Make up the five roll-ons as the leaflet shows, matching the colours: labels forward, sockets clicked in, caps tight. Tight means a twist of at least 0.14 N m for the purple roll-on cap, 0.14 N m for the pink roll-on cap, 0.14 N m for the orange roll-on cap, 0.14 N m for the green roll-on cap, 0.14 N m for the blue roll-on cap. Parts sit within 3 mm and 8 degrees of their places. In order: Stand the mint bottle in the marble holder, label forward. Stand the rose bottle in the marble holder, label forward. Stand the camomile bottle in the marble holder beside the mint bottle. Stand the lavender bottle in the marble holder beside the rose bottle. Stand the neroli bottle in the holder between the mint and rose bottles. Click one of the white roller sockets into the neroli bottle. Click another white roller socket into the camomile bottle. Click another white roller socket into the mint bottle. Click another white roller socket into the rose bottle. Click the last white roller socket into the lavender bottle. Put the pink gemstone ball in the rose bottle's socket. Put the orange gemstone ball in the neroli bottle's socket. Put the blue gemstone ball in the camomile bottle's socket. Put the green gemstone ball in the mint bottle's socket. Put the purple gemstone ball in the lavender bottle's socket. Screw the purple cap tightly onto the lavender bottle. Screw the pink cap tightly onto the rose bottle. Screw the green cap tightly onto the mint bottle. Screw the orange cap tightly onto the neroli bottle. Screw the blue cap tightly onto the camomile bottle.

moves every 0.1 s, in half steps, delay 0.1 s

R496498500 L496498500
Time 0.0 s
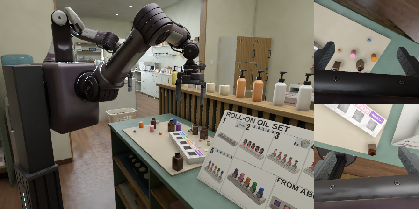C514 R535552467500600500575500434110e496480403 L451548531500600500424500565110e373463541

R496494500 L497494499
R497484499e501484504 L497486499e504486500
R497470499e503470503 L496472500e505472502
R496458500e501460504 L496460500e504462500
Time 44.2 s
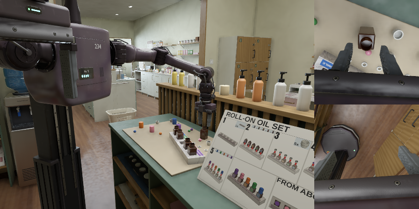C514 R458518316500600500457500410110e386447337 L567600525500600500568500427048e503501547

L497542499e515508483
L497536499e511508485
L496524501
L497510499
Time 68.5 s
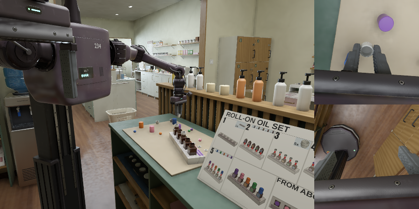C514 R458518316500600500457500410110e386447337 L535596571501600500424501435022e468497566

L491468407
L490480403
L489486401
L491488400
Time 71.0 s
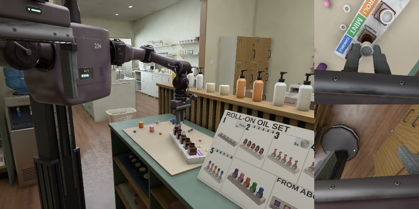C514 R458518316500600500457500410110e386447337 L530591509500600500424500435022e483498560

L498528501
L497522499
L498516501
L496508501
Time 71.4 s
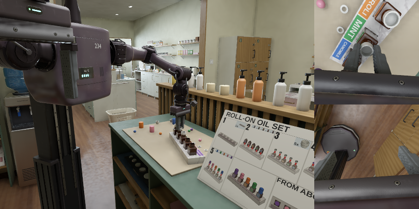C514 R458518316500600500457500410110e386447337 L530598509500600500424500435022e485498559

L498506501
hold
hold
L498506501500500500518
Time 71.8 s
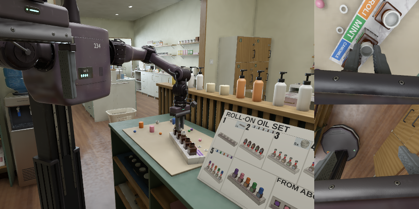C514 R458518316500600500457500410110e387447337 L530599509500600500424501435022e486499559

hold
hold
hold
hold
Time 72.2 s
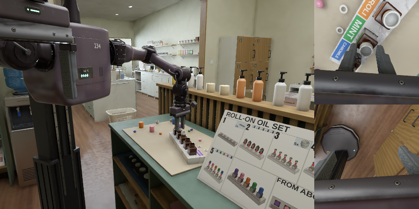C514 R458518316500600500457500410110e387447337 L530599509500600500424501435033e486499559

hold
L495484504
L495462509
L489448526
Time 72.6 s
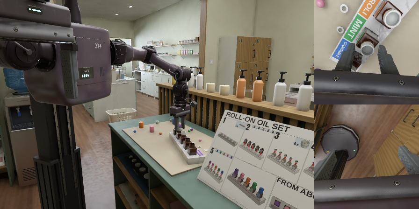C514 R458518316500600500457500410110e386447337 L530599510500600500424500435040e485498560

L477448556
L469464579e421498529
L464488589498500501500e421494523
L464504594e427484516
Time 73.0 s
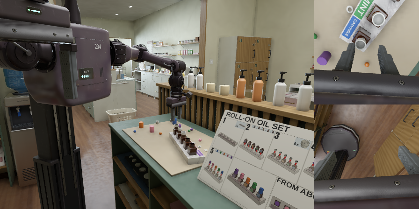C514 R458518316500600500457500410110e386447338 L525589523500600500424500435040e471497565

L466514593
L465520591
L465520591
L463518592
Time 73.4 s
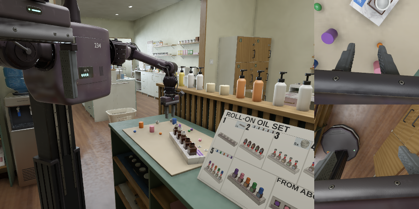C514 R458518316500600500457500410110e387447337 L518592544500600499424500435040e456493568

L463518592e459494499
L463518592
L465520591
L465520591
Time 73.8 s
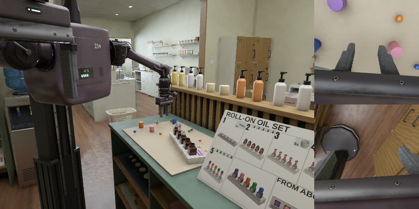C514 R458518316500600500457500410110e387447337 L510596565500600499424500435040e446491568

L465520591e487498499
L467522590
L465526587
L468526573
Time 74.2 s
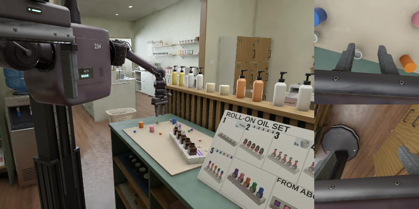C514 R458518316500600500457500410110e387447337 L503602585500600499424499435040e444490567

L477526552
L488518529
L495506509
hold
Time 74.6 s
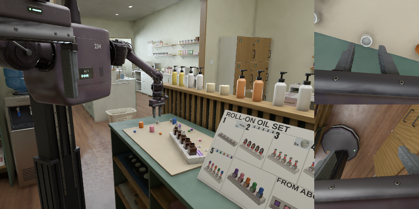C514 R458518316500600500457500410110e387447337 L499607595500600499424499435040e447491568

hold
hold
hold
L500516500e507512502
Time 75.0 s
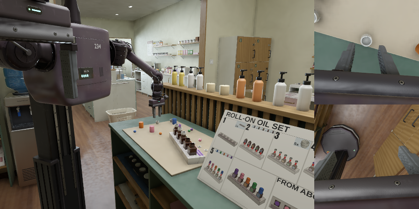C514 R458518316500600500457500410110e387447337 L499607595500600500424500435040e447491568

L502532499e514518503
L501538497e516520502
L499536498
L497522499
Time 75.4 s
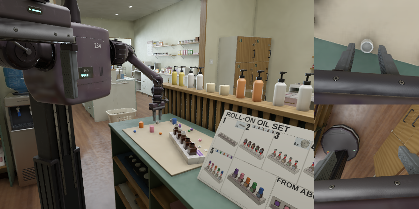C514 R458518316500600500457500410110e387447337 L500614595500600499424500435040e450494568

L497508499
L497502499
hold
hold
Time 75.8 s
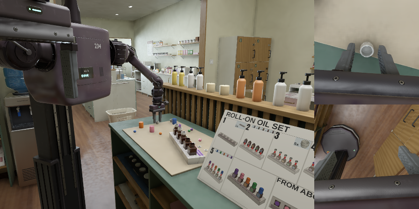C514 R458518316500600500457500410110e387447337 L500616595500600500424500435040e451496568

L498498501502500499473
hold
L497498499500500500500
hold
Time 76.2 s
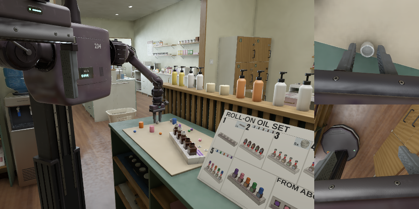C514 R458518316500600500457500410110e387447337 L500616595500600500424500435029e451496568

hold
hold
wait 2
L499472496
L499444492
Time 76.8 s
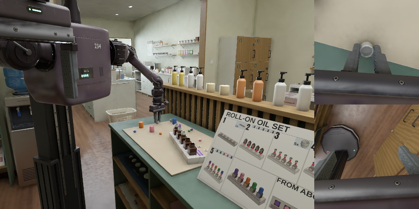C514 R458518316500600500457500410110e387447337 L500616595500600500424500435022e451496568

L502426478e464472497
L510418460e462476496
L515424440
L521440423
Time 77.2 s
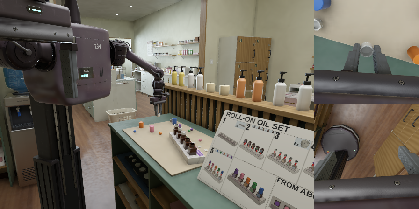C514 R458518316500600500457500410110e387447337 L502599589501600500424501435022e444490567

L527460410
L529476405
L529486405e514510503
L528492403e527518504
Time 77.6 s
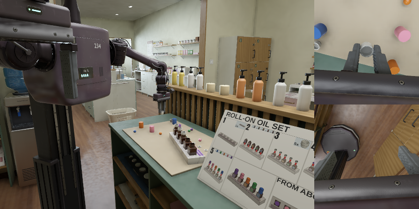C514 R458518316500600500457500410110e387447337 L508591569500600501424500435022e442487567

L528492403e538516504
L528492403e546512503
L528494403e550518502
L528494403
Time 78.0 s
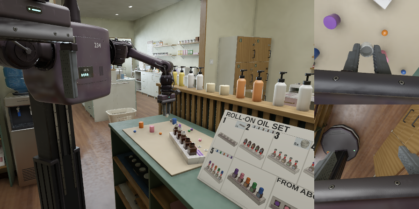C514 R458518316500600500457500410110e387446337 L515590547500600500424500435022e449490568

L528492403
L530492402
L528492403
L528492403
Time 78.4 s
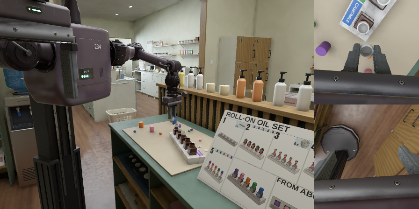C514 R458518316500600500457500410110e387447338 L522589525500600500424500435022e464494567

L528492403
L528492403
L529494405
L529496405e593510448
